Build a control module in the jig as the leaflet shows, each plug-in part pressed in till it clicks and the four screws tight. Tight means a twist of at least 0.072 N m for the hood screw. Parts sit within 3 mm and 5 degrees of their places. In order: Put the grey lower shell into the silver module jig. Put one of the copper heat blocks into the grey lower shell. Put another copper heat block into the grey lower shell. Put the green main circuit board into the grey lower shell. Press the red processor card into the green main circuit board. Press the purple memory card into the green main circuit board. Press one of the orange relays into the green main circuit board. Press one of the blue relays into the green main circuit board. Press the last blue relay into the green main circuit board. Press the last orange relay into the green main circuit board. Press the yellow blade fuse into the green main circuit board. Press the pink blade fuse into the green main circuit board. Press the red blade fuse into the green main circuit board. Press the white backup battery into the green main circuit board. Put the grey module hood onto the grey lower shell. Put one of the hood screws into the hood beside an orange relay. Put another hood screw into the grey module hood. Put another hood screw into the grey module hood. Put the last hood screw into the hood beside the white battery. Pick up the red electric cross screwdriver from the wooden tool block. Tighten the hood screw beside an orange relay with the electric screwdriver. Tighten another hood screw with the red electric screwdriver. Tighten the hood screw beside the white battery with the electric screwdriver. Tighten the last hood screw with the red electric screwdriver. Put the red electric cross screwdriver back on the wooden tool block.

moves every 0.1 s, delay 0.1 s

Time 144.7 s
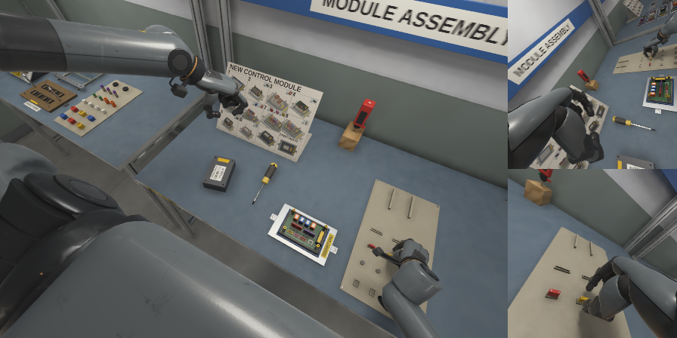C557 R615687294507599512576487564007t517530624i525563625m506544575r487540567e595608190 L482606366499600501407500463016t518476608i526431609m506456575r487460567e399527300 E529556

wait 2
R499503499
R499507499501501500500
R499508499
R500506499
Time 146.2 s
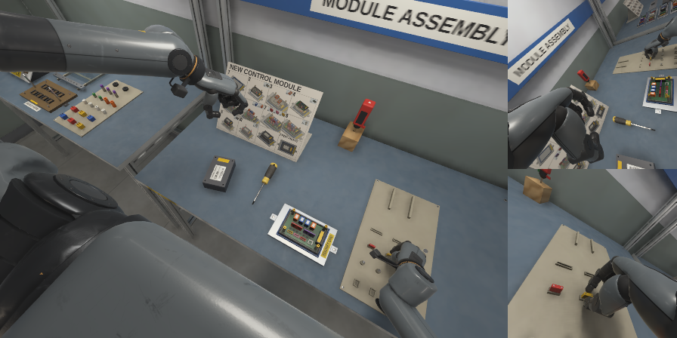C557 R615691294507599513576486563000t517536624i525559625m506544575r487540567e593609190 L482606366499600501407500463016t518476608i526431609m506456575r487460567e399527300 E529556

Rt500505500i500495500
Rt501505498i500495498
Rt502513494i499488494m500500497r500500497
Rt503521491i499481490
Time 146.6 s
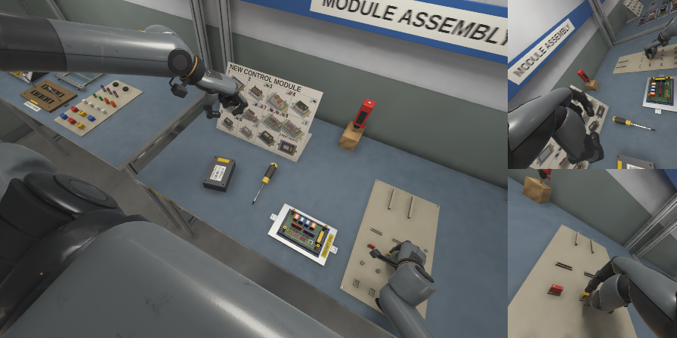C557 R614691294507599513576486563000t517539624i524556625m506544575r487540567e593609190 L482606366499600501407500463016t518476608i526431609m506456575r487460567e399527300 E529556

Rt503522490i498480490m500500497r500500497
Rt504520491m500500497r500500497
Rm500500497r500500497
Rm500500497r500500497
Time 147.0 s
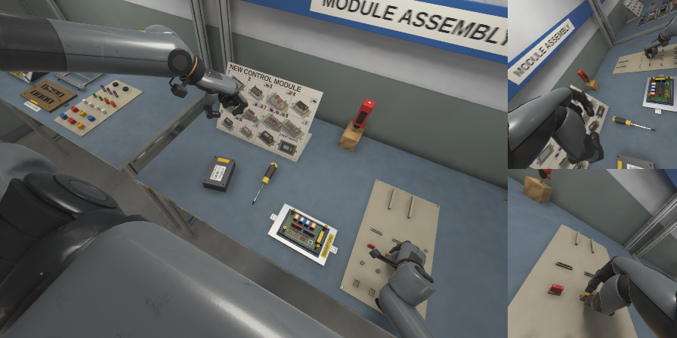C557 R614691294507599513576487563000t515541623i524555624m506544571r487540563e593609190 L482606366499600501407500463016t518476608i526431609m506456575r487460567e399527300 E529556

Rm500500497r500500497
hold
Rt505520492m500500497r500501497
R500498500
R500488500m500500497
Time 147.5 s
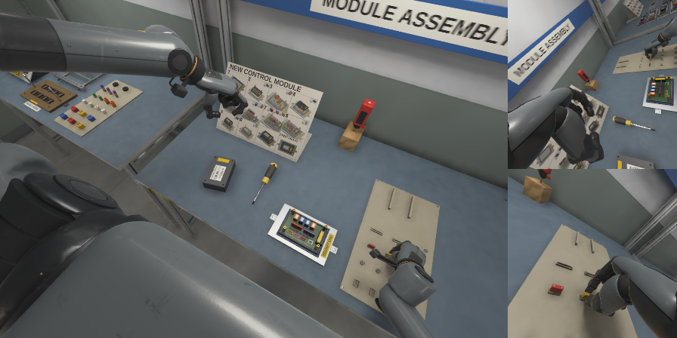C557 R614691294507599513576486563000t516540623i524555624m506544566r487541558e593609190 L482606366499600501407500463016t518476608i526431609m506456575r487460567e399527300 E529556

R500477500r500501499e510492494
R494468501e511490492
R486464502500501500500e506493493
R471474506499502500500e495503500
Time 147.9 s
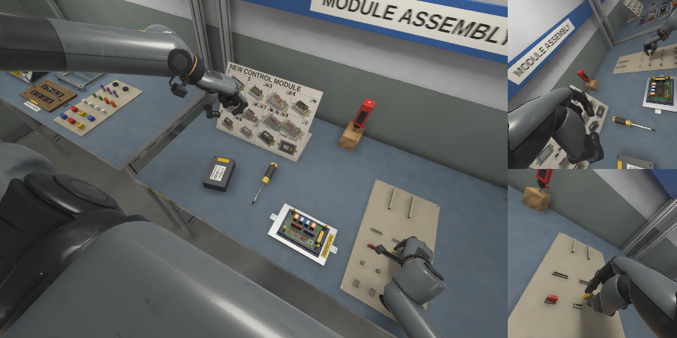C557 R613679294507599513576486563000t514541622i524554624m506544564r487542557e596606188 L482606366499600501407500463016t518476608i526431609m506456575r487460567e399527300 E529556

R455487509499503500500e485514508
R447493512500504500500e479519513
R447495513500504500500t508519492m500501499r500501499e476519516
R447495514499504500500e474518519
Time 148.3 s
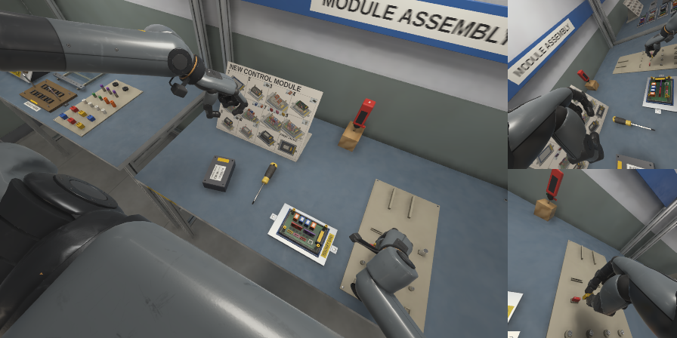C557 R596674297507599513579486560000t514541622i524554624m506544564r487542557e591610190 L482606366499600501407500463016t518476608i526431609m506456575r487460567e399527300 E529556

R448495513499504500500e473517520
R447495512500504500500e472516521
R447495511500504500500e471514521
R446496511500504501500e469512522
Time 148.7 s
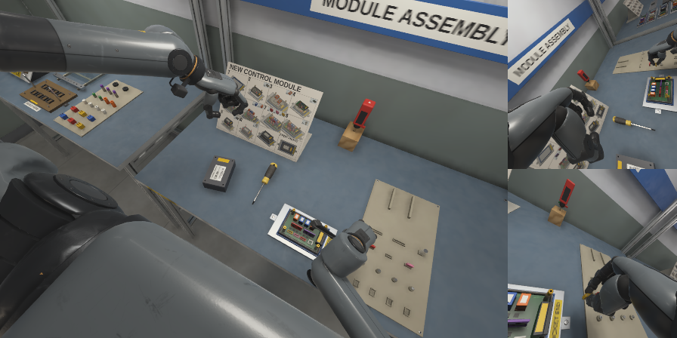C557 R570671303508599512583487554000t514541622i524554624m506545563r486543556e579618198 L482606366499600501407500463016t518476608i526431609m506456575r487460567e399527300 E529556

R447497512500503501500e469510524
R447496513499503500500e467507526
R449495513499504500500e466504526
R455498511500503501500e470502523
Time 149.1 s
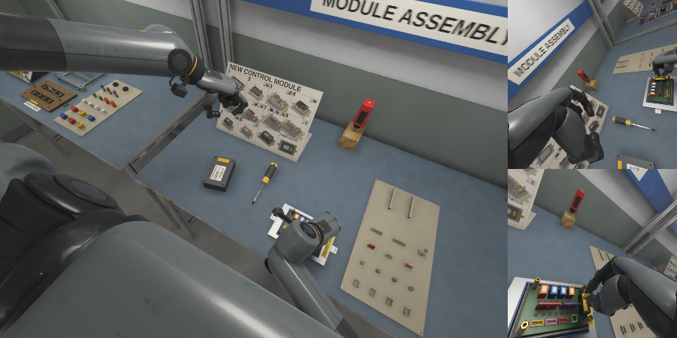C557 R547669308509599510586487549000t514541622i524554624m506545563r486543556e565623209 L482606366499600501407500463016t518476608i526431609m506456575r487460567e399527300 E529556

R463504508500502501500e476501518
R477511504500502500500t509519492
R489517502
R496521501
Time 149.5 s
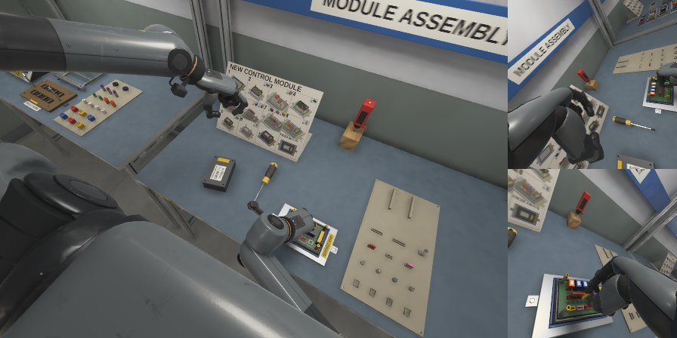C557 R533672311509599510588487546000t515541623i524554624m506545563r486543556e554623217 L482606366499600501407500463016t518476608i526431609m506456575r487460567e399527300 E529556

R499521500
R500519500
R500515500
R500508500
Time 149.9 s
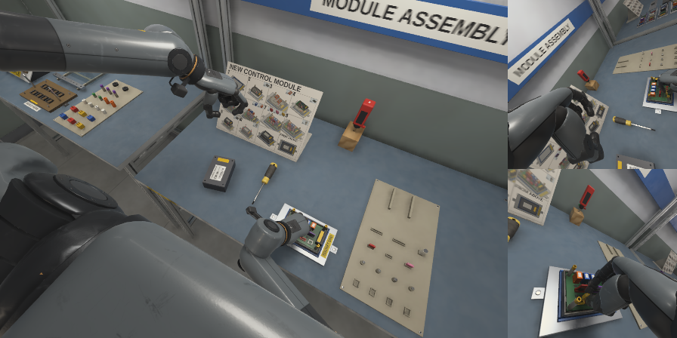C557 R532681311509599510588487546000t515541623i524554624m506545563r486543556e552623218 L482606366499600501407500463016t518476608i526431609m506456575r487460567e399527300 E529556

hold
hold
R500501500499503501500
R500502500498505501500
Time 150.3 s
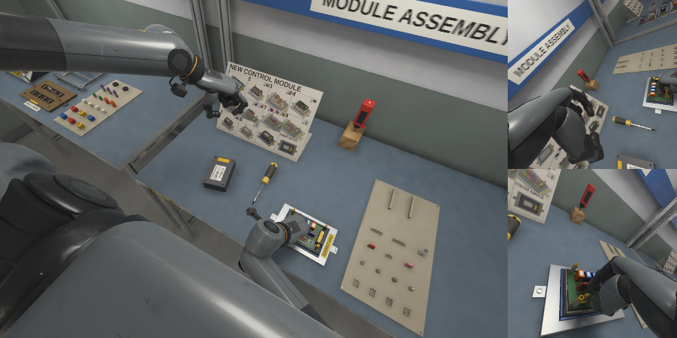C557 R532682311509599510588488546000t515541623i524554624m506545563r486543556e552623218 L482606366499600501407500463016t518476608i526431609m506456575r487460567e399527300 E529556

R499503500498504500500e498498508
R500504501499503500500t509520492
R501503501499502500500
hold
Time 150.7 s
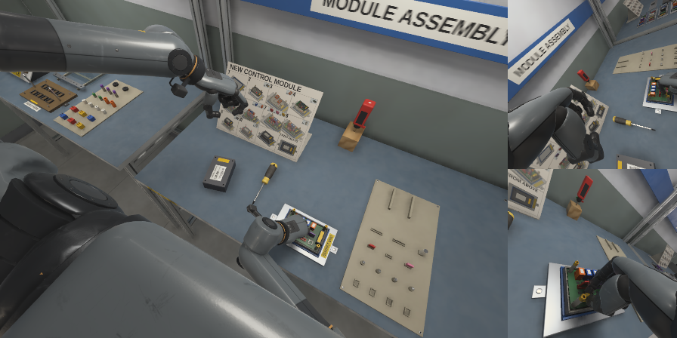C557 R532684311509599507591489541000t515541623i524554624m506545563r486543556e551622221 L482606366499600501407500463016t518476608i526431609m506456575r487460567e399527300 E529556

hold
R500500500500499500500
R501501500500498500500
hold
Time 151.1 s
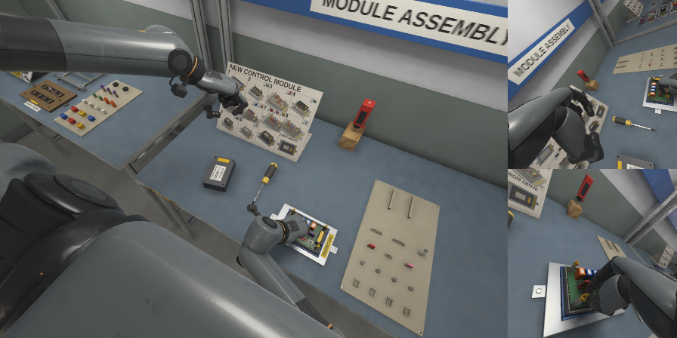C557 R532684311509599507591489541000t516540623i524554624m506545563r486543556e550622221 L482606366499600501407500463016t518476608i526431609m506456575r487460567e399527300 E529556

hold
hold
R500502500501499500500
R501504500501498501500
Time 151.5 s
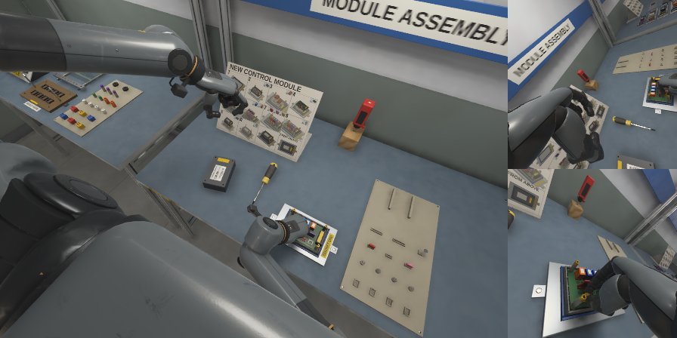C557 R532684311509599507590489542000t516540623i524554624m506545563r486543556e551622221 L482606366499600501407500463016t518476608i526431609m506456575r487460567e399527300 E529556

R501506499
R501507499
R500508500t510520491
R500509500
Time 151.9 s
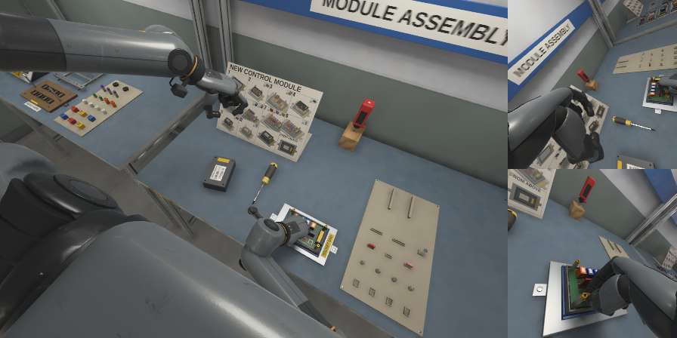C557 R533686312508599508590489543000t516541623i524554624m506545563r486543556e552622221 L482606366499600501407500463016t518476608i526431609m506456575r487460567e399527301 E529556

hold
hold
R500508500
hold
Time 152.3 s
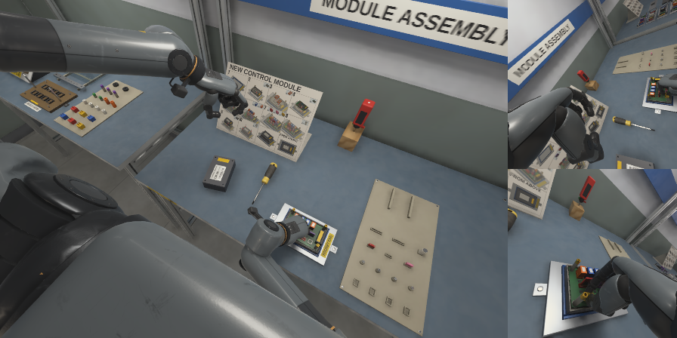C557 R532686312508599509590489543000t516541622i524555624m506545563r486543556e552622221 L482606366499600501407500463016t518476608i526431609m506456575r487460567e399527301 E529556

hold
R501502499t508517493i499483492
R501499499t503507498i499493497e504500501
Rt500499500i500501500
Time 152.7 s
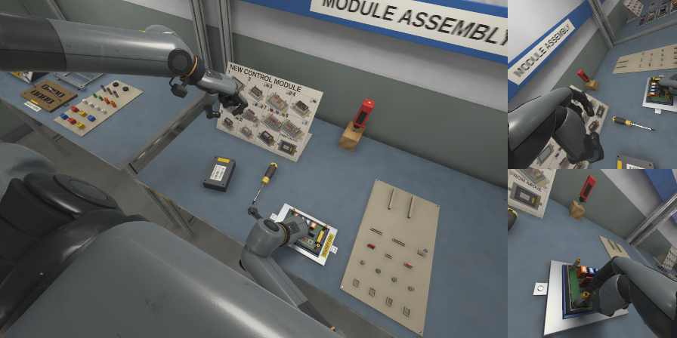C557 R533686312508599508590490543000t517541623i524555624m506545563r486543556e552622221 L482606366499600501407500463016t518476608i526431609m506456575r487460567e399527301 E529556

R500500499
Rt500499500i500502500
hold
R500500500t501500500
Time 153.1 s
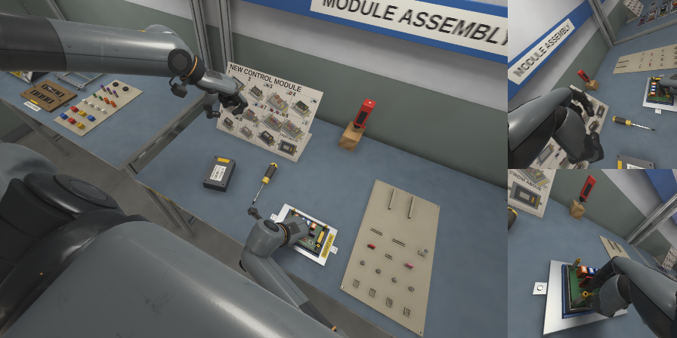C557 R533686311508599508590490543000t516539623i524557624m506545563r486543556e553622221 L482606366499600501407500463016t518476608i526431609m506456575r487460567e399527300 E529556

hold
R500494500i500499500
R500484500
R502474499
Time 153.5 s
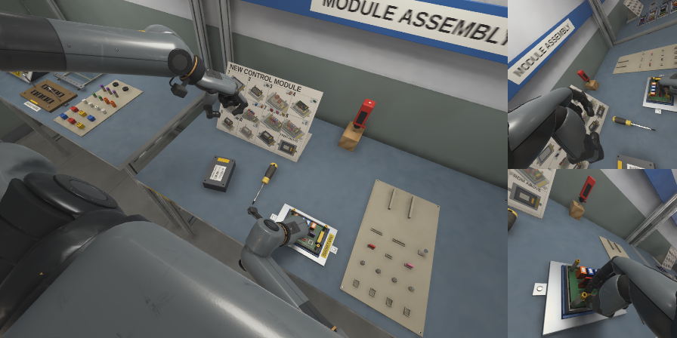C557 R532685311508599508590490543000t516538623i524558624m506545563r486543556e552622220 L482606366499600501407500463016t518476608i526431609m506456575r487460567e399527300 E529556

R504467497t500498500m500499503r500499503
R515470495500499499500t500497500i500501500m500499507r500499505
R531483491500497499500t500496501m500498508r500499505
R544495489500497499500i500502501m500499507r500499505e532500478
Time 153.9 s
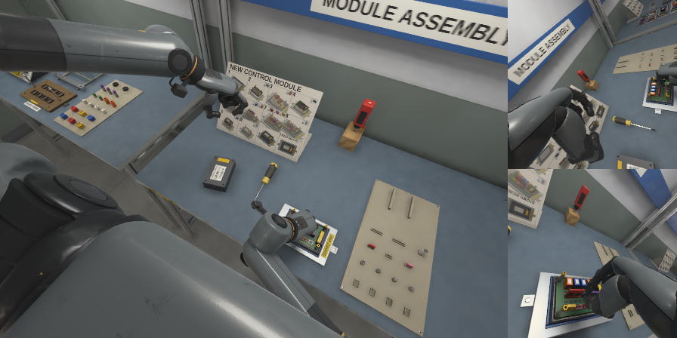C557 R535673310508599508589489544000t516537623i524557624m506544566r487542558e555623217 L482606366500600501407500463016t518476608i526431609m506456575r487460567e399527300 E529556

R550502488501497500500m500500505r500499505e535497477
R552504487501496500500t500495500i500505501r500499504e534495475
R550504485500496499500m500501502r500499503e532492474
R549504485500496499500i500503500r500499502e530490475
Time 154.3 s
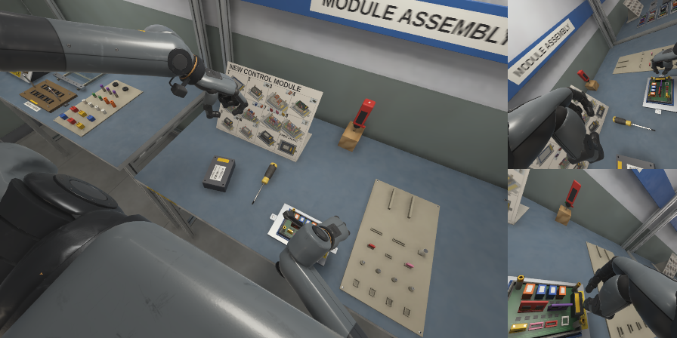C557 R559672304508599509586489549003t516532624i525561625m506543574r487541565e569621207 L482606366499600501407500463016t518476608i526431609m506456575r487460567e399527300 E529556

R548503487501496500500e529488476
R549503487501497500500e528486477
R550502487501497499500e527484479
R551503487500496499500e526482480
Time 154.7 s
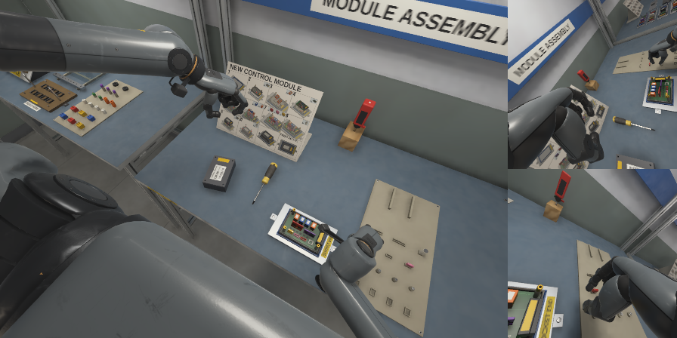C557 R578673299507599510584488554007t516530624i525562625m506544575r487540567e583616196 L482606366500600501407500463016t518476608i526431609m506456575r487460567e399527300 E529556

R552503487500496500500e525481481
R551503487501497500500e523480483
R551505486501497500500e521479484
R550506485501496499500e519480486
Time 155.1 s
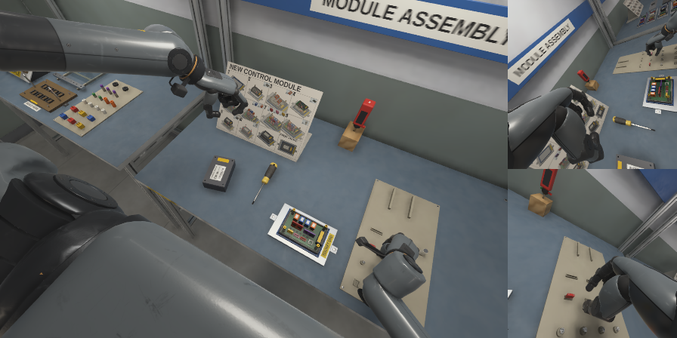C557 R603675293507599512580487559007t516530624i525562625m506544575r487540567e594608188 L482606366499600501407500463016t518476608i526431609m506456575r487460567e399527300 E529556

R549505486500496499500e517481489
R544506488500497500500e514484493
R535510490501498500500e508490497
R522514494
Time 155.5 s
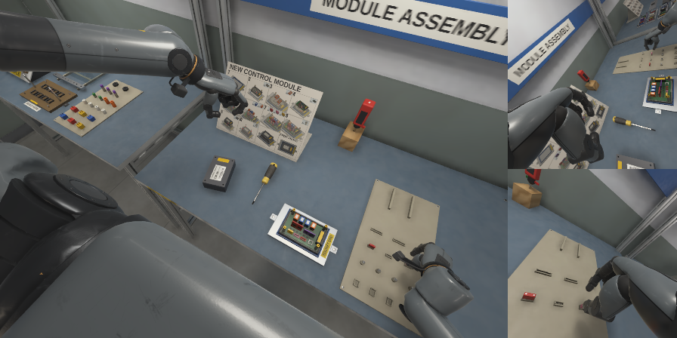C557 R623678288507599512577487563007t516530624i525562625m506544575r487540567e601600184 L482606366499600501407500463016t518476608i526431609m506456575r487460567e399527300 E529556

R511517497500499500500
R504517499
R501515500
R499511500
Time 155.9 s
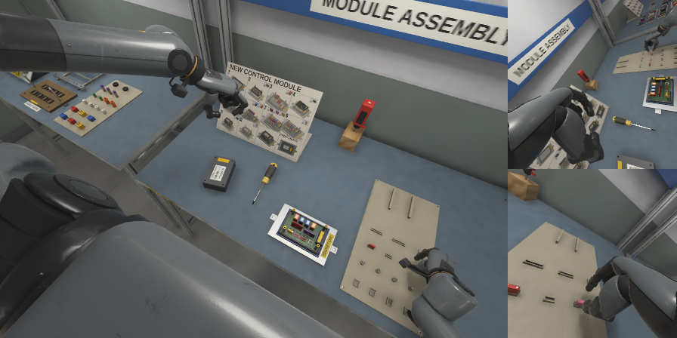C557 R628685287507599513576487564007t516530624i525562625m506544575r487540567e601601185 L482606366499600501407500463016t518476608i526431609m506456575r487460567e399527300 E529556

hold
hold
hold
R500503499500501500500
R499507498
